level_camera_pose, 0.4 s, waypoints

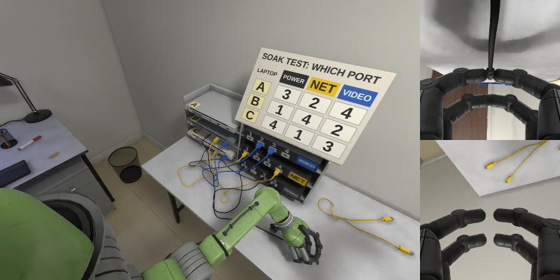R 588 437 165, 53 79 31, -50 0 87, 8, tips 18 -12 131, 18 12 131, -18 12 130, -18 -13 131. L 346 693 201, 64 62 -46, 59 0 81, 5, tips 19 10 130, 18 -11 130, -18 -6 129, -18 5 130. Base. Head 25 41. Camera 1537, 0 66 75, 100 0 0
R647609291553579531450500587008t500500500i500500500m500500500r500500500 L587673300564562454559500581005t500500500i500500500m500500500r500500500 B500500500 E500500

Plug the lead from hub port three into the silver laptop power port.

R647609291553579531450500587009 L574664306572562468541500591000t499488493i500518489m500516490r500483489 E499500
